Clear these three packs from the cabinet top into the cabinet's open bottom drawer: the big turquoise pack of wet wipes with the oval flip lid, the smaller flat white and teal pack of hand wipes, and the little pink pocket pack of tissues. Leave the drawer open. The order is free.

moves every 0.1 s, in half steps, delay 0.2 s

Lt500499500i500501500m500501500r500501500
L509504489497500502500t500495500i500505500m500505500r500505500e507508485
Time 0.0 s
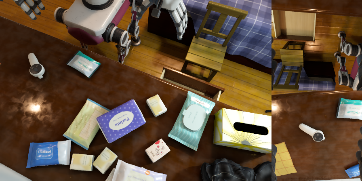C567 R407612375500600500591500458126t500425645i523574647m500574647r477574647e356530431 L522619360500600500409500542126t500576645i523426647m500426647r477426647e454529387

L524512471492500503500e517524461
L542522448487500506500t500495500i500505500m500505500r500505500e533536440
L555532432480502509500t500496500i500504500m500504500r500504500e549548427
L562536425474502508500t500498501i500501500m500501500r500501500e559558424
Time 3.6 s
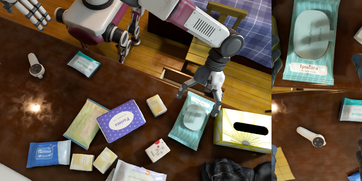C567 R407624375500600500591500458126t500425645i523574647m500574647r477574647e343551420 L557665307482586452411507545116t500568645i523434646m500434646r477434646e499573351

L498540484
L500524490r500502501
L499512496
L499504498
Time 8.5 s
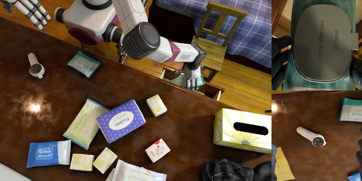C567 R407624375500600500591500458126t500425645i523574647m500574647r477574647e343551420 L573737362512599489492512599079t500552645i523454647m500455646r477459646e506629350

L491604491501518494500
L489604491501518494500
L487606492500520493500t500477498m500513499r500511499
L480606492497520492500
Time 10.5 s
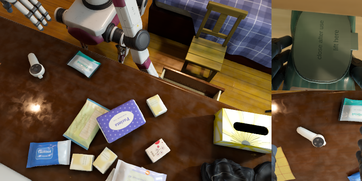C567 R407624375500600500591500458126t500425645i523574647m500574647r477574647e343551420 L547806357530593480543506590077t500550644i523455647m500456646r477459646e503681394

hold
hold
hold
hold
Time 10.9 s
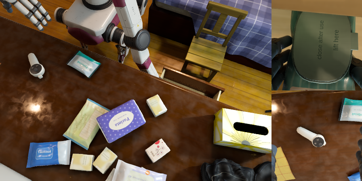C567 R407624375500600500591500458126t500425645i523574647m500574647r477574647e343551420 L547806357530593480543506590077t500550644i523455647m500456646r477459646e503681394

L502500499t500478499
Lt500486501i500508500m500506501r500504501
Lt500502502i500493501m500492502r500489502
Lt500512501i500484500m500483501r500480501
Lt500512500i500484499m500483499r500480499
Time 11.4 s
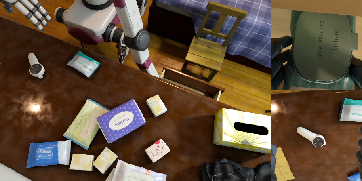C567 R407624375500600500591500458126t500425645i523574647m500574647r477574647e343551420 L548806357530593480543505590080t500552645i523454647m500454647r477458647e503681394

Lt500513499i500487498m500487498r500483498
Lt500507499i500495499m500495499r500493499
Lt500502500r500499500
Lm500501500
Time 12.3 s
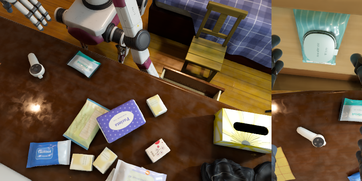C567 R407624375500600500591500458126t500425645i523574647m500574647r477574647e343551420 L548806357530593480543505590110t500565645i523436646m500437647r477437647e503681394

R459504507507500495500e447544498 L566468532511484509500t500498500i500503500m500503500
R452502512507500495500e442540504 L571454538514480512500t500495501i500503501m500503501r500503501e523462445
R448500517505500497500 L564436543515478514500t500501499i500501500m500501500r500501500
R448498520 L553422548513476515500t500498500i500502500m500501500r500503500
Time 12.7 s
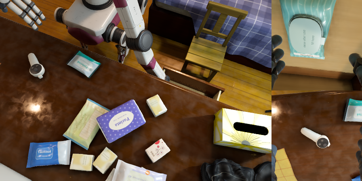C567 R401624377503600503591499458126t500425645i523574647m500574647r477574647e336557419 L558802362527596488535502594105t500562646i523439647m500440647r477439647e506679390

R449494521502500503500e445540512 L533408547511478512500t500501499i500499499m500499499r500499499
R448494524501500504500e443556506 L516400547510478510500i500499500r500499500
R446500521501500504500e452532519 L497396544511480509500
R447498522501500504500e463518524 L482396544512484506500
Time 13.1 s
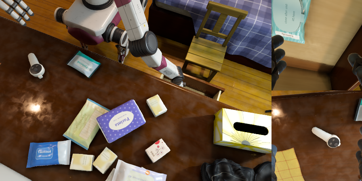C567 R390623381503600505591500458126t500425645i523574647m500574647r477574647e324563422 L568784372518598499519497598102t500561645i523441647m500441647r477441647e509666374

R449494521499500506500e462526522 L468398537512488504500
R447496522499500506500e462522526 L456400535513492501500
R447496522e464512535 L448406534513494498500
R448496524501500504500e468506537 L443408533515496497500
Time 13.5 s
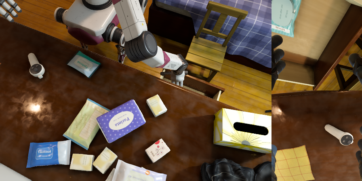C567 R378623385500600504591502458126t500425645i523574647m500574647r477574647e314570427 L563763381514599508509491599104t500562645i523440647m500440646r477440647e507648358

R456498521501500504500e476502532 L436412530518500495500
R464498515e483502524 L430416529520502493500
R474496511501500502500e487502519 L426420527521504492500
R481496511501502502500e490502514 L424422527521506492500
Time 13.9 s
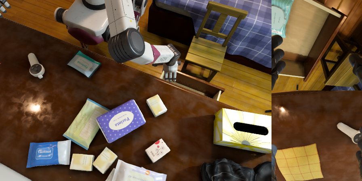C567 R368623390497600504591504458126t500425645i523574647m500574647r477574647e307572434 L550743388517597518507481598104t500562645i523440647m500440646r477440647e494633348

R489500505 L422424525522508489500
R496500501501500502500 L418426523522508489500
L416428523523508491500
L416428523523510491500e452398505
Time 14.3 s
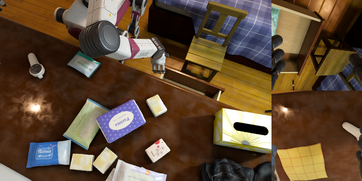C567 R364622392496600505590505457126t500425645i523574647m500574647r477574647e304572438 L533727393524592531509466594104t500562645i523440647m500440646r477440647e474620344

L416428523523510491500e500376503
L415430521523510491500e580358500
L414432514520512493500e617370506
L413432512519514496500e591404514
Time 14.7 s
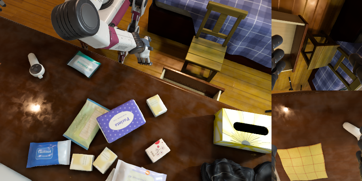C567 R364622392496600505590506458126t500425645i523574647m500574647r477574647e304572437 L515711398532584543512451586104t500562645i523440647m500440646r477440647e462599345

L412428513521514495500
L412428513518512495500
L414428509517512496500
L414426507515512497500e499450520
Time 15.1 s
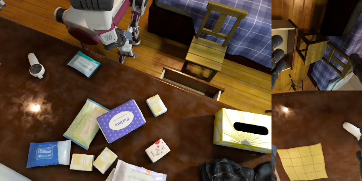C567 R364622392496600505590506458126t500425645i523574647m500574647r477574647e304572437 L496696401540577550519440578104t500562645i523440647m500440646r477440647e477577348

L416424503510512500500e493448525
L418424499507512503500e506452525
L421422495503512505500e531464520
L420420488499512506500e550478512
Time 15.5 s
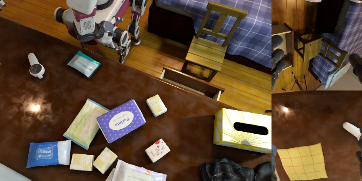C567 R364622392496600505590506458126t500425645i523574647m500574647r477574647e304572437 L478680402545573552525434571104t500562645i523440647m500440646r477440647e476565353

L425420480493512507500e558492506
L427420473488512511500e559506500
L434426461482510515500e559510500
L439434452477508519500e553514499
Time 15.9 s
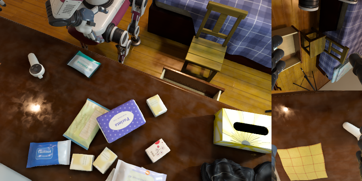C567 R364622392496600505590506458126t500425645i523574647m500574647r477574647e304572437 L462663399546577544536438570104t500562645i523440647m500440646r477440647e485559356

L450450447474506523500e553516499
L461468442474504526500e552526498
L471484437474500526500e557534494
L475496437474498528500e559546493
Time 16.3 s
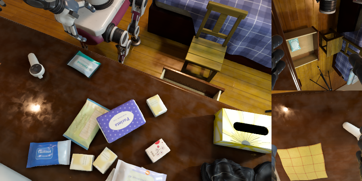C567 R364622392496600505590506458126t500425645i523574647m500574647r477574647e304572437 L449650389535590527548458577104t500562645i523440647m500440646r477440647e497561357

L476508438475498530500e559558490
L476518438476496529500e554562489
L475520444480496527500e541558493
L477520457482498523500e530550494
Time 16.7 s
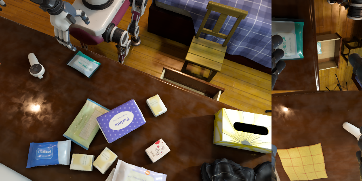C567 R364622392496600505590506458126t500425645i523574647m500574647r477574647e304572437 L444651375515598510553483583104t500562645i523440647m500440646r477440647e509571355

L479518471485500518500e515538494
L482516478491500511500e505528494
L488508486495500506500e502516496
R501498502
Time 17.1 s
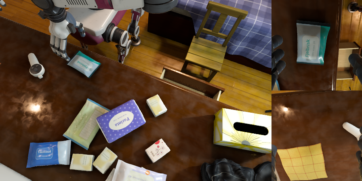C567 R364622392496600505590506458126t500425645i523574647m500574647r477574647e304572437 L439655366500600499553501585104t500562645i523440647m500440646r477440647e516582354

L500500500
hold
hold
hold
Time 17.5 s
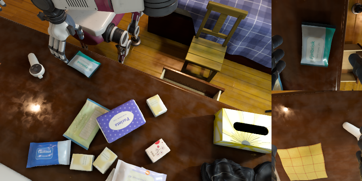C567 R364622392496600505590506458126t500425645i523574647m500574647r477574647e304572437 L438655365498600497553503585104t500562645i523440647m500440646r477440647e516584353

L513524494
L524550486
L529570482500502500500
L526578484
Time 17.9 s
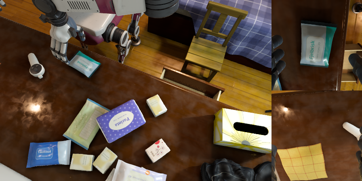C567 R364622392496600505590506458126t500425645i523574647m500574647r477574647e304572437 L439659364498600497553503585104t500562645i523440647m500440646r477440647e517585353

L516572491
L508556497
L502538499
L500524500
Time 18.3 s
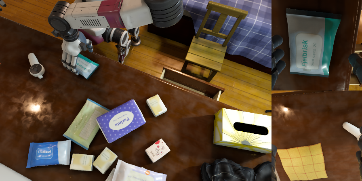C567 R364622392496600505590506458126t500425645i523574647m500574647r477574647e304572437 L444674362499600498554503584104t500562645i523440647m500440646r477440647e521593353

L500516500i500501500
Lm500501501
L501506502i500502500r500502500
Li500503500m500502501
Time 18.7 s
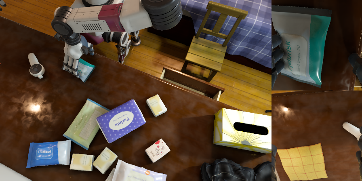C567 R364622392496600505590506458126t500425645i523574647m500574647r477574647e304572437 L444678361498600496554505584105t500562645i523438646m500439646r477438646e520595353

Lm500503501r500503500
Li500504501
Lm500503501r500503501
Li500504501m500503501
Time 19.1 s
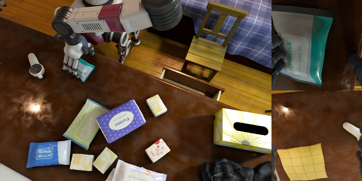C567 R364622392496600505590506458126t500425645i523574647m500574647r477574647e304572437 L444678361498600496554505584105t500562645i523438646m500439646r477439646e520595353

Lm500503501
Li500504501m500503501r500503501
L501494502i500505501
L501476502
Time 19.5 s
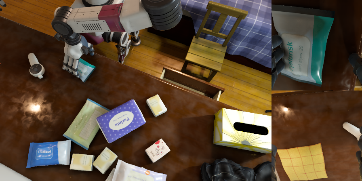C567 R364622392496600505590506458126t500425645i523574647m500574647r477574647e304572437 L444678361497600496554505584105t500562645i523439646m500440647r477439646e520595353

L497466492
L491468480
L486480473502502499500i500499500m500499499r500499500
L486500473i500497500m500498499
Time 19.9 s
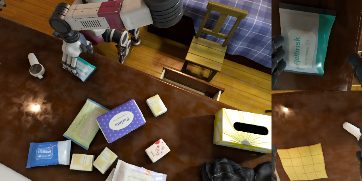C567 R364622392496600505590506458126t500425645i523574647m500574647r477574647e304572437 L443673360498600497554504584102t500562645i523443647m500442647r477442647e520593353

L491518480
L497530492
L500530500
L500524500
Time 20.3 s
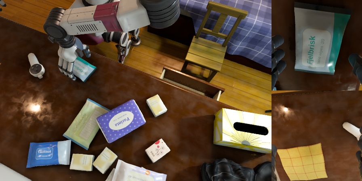C567 R364622392496600505590506458126t500425645i523574647m500574647r477574647e304572437 L441674355499600498555503584104t500562645i523441647m500440647r477441647e518592352

L500516500
hold
hold
hold
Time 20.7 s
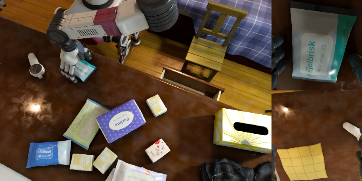C567 R364622392496600505590506458126t500425645i523574647m500574647r477574647e304572437 L441679355499600497555503584104t500562645i523441647m500440647r477441647e517595351

Lt500490500i500507500m500509500r500507500
Lt500487500i500511500m500512500r500511500
Lm500512500r500511500
Lt500492500i500511500m500512500r500511500
Lt500495500i500511500m500512500r500511500
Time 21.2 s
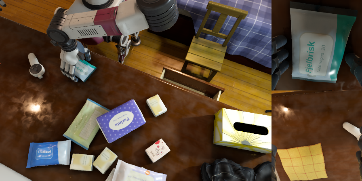C567 R364622392496600505590506458126t500425645i523574647m500574647r477574647e304572437 L441679355498600497555503584088t500554645i523448647m500449646r477448647e517595351

Lt500495500i500511500m500512500r500511500
Lt500494500i500510500m500505500r500510500
Lt500492500i500505500m500505500r500505500
Lt500490500i500504500r500504500
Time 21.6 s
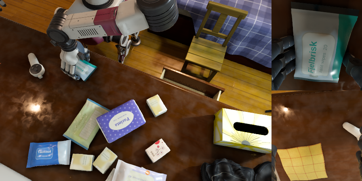C567 R364622392496600505590506458126t500425645i523574647m500574647r477574647e304572437 L441679355498600497555503584070t500549645i523459647m500461647r477460647e517595351

Lt500499500i500501500m500501500r500501500
Lt500498500i500504499m500503500r500504499
Lt500494499i500506499m500506499r500507499
Lt500491499i500507499m500507499r500508499
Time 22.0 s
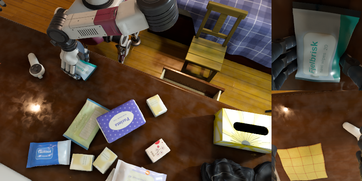C567 R364622392496600505590506458126t500425645i523574647m500574647r477574647e304572437 L441679355498600497555503584065t500545645i523462647m500462647r477462647e517595351

L500498500
L502482499t500491500i500506500m500506500r500506500
L507462495498500501500t500491500i500506500m500506500r500506500
L517444486497498502500i500506499r500506499
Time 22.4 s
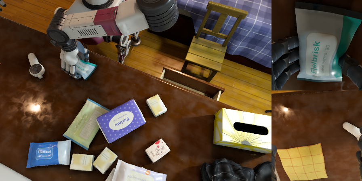C567 R364622392496600505590506458126t500425645i523574647m500574647r477574647e304572437 L441678355499600497555503584057t500541645i523467646m500467646r477467646e517595351

L530432477497496502500i500505499r500506499e550488529
L548430464495494503500t500495500m500504500
L564436455494490502500t500497500r500504500e575508548
L578446450493490500500t500498500i500503500m500503500r500503500e580522554
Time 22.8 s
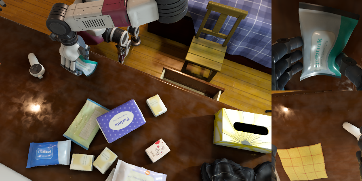C567 R364622392496600505590506458126t500425645i523574647m500574647r477574647e304572437 L446666351497600495553506585050t500538645i523471646m500470646r477471646e524591355

L584456449493490500500m500502500r500502500e571528555
L590464451493488500500t500498499i500502500e565536557
L593470454493488500500t500498499m500501500
L598478458493488497500r500501500
